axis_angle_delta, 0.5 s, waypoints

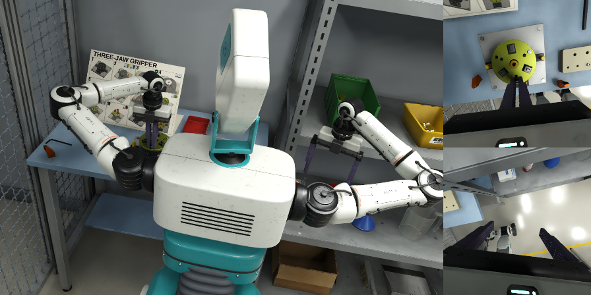R 349 -320 182, 0 0 -100, -34 -94 0, 128. L 454 309 99, 0 0 -100, 1 -100 0, 8. Base. Camera -704 -27 969, 81 5 -58, 15 -98 12

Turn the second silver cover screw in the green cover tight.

right position: 0.0 0.0 0.0
left position: -0.1 0.0 0.1; rotation: 0.00 0.00 -1.00 11.8; gripper: 2.3
base: 0.0 0.0 0.0
